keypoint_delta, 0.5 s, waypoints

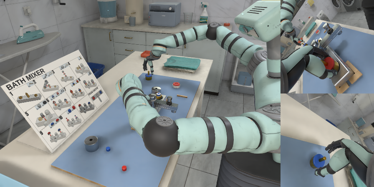R 38 519 1182, 0 100 0, -50 0 87, 61, tips 12 2 105, 20 76 106, 6 76 105. L 5 515 726, 0 100 1, -45 0 -89, 34, tips 15 -16 105, 21 -62 106, 5 -63 105. Base. Camera 587, -1 50 87, 100 3 0

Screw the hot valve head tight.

R500500500502500496498500504t500500500i500500500m500500500 L498501500492500527511500471t497483495i498510497m501511497 B500500500
